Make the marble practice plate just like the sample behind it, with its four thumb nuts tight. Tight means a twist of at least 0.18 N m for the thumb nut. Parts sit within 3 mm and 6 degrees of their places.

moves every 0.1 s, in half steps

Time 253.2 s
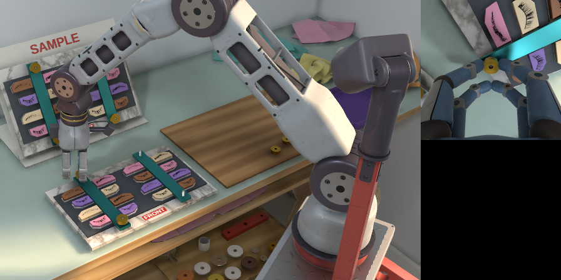C536 R433746557493600499509500400019t518483646i518518646m482507643r482494642e505623533

R501500518502620500500
R505500518502620500500
R507500516502620500500
R511502516500620500500
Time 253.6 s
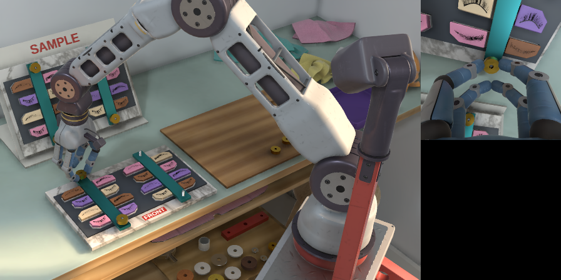C536 R434746560496600505432501427019t519484646i518519646m482507643r482494642e505623533

R513500514500620500500
R514500511502620500500
R516500507502620500500
R516500503502620500500
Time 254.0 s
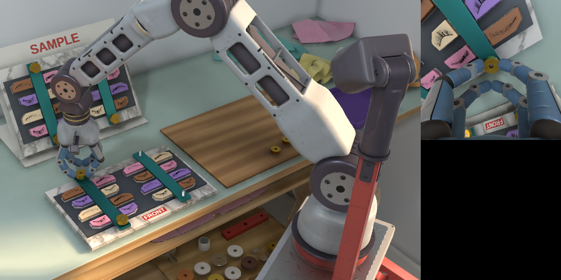C536 R437746562501600507400500501019t519484646i518519646m482507643r482494642e505623533

R516500499500620500500
R516500497500620500500
R516498493500620500500
R514498491502620500500
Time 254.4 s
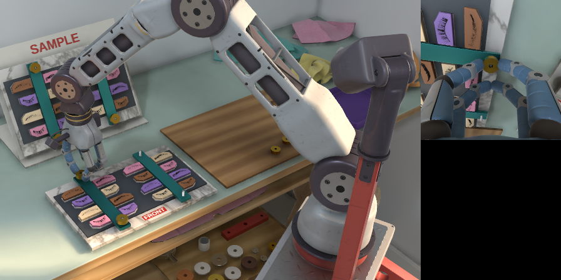C536 R440746561505600505426500568019t519483647i518518646m482507643r482494642e505623533

R510500490502620500500
R508500488500620500500
R505502486500620500500
R501502486500620500500
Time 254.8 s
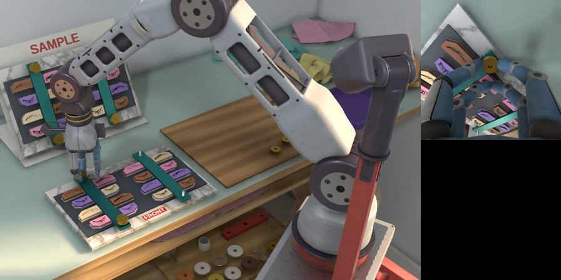C536 R441746557507600500511500599019t519482647i518517646m482507643r482494642e505623533

R497502486500620500500
R494500488500620500500
R492500488500620500500i500486496
R490500490500620500500
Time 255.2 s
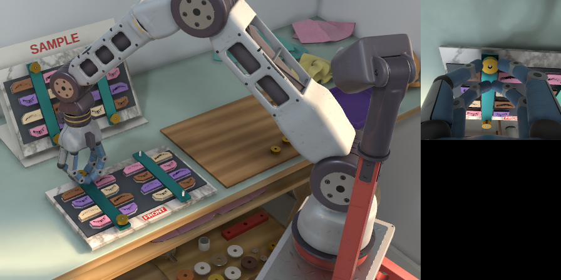C536 R439746554504600495581500559019t518482647i518517646m482507643r482494642e505623533

R488500494500620500500
R486500497500616500500t500509497i500490496m500498499r500503499
R488500498500598500500t500503499i500497499m500499500r500501500
R492500500500568500500t500499500i500500499m500501500r500499500
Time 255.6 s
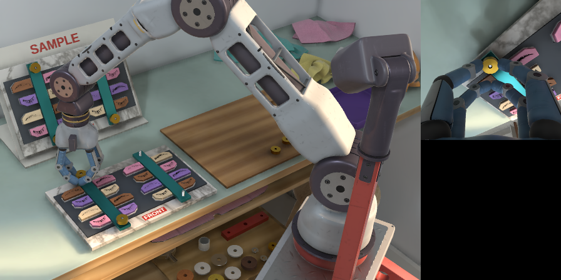C536 R437746554499600493599500490020t518481647i518518647m482507643r482493643e505623533

R500500500500512500500i500501500
R506500500500460500500t500499500m500501500r500499500
R510500502500416500500i500501500m500501500r500499500
R514502503500392500500t500497500i500503500m500504500r500497500
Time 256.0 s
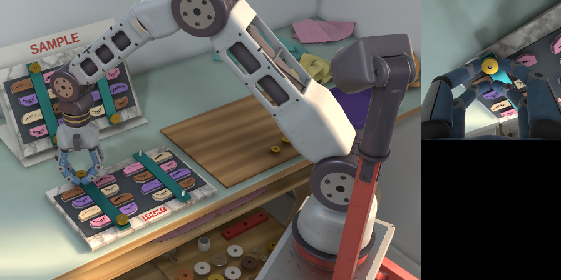C536 R438746554501600494597500522024t518479647i518519647m482508643r482492643e505623533

R516502505500382500500t500495500i500505500m500509502r500490502
R514500507500382498500t500495499i500504500m500511503r500489503
R510498512500380498500t500499499i500502500m500510503r500490503
R509498514498380500500t500502500r500493502
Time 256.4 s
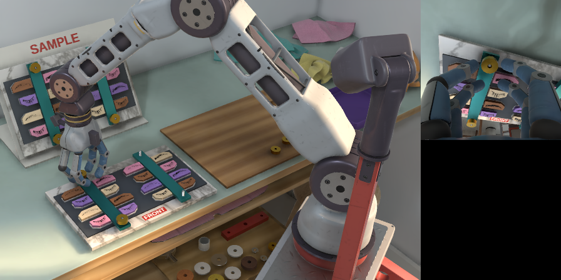C536 R441746556506600497549499587032t518475646i518523647m482520646r482481646e505623533

R507498516498380500500m500504501
R503500518500382500500
R499502516500380500500
R495502514500380500500r500499500
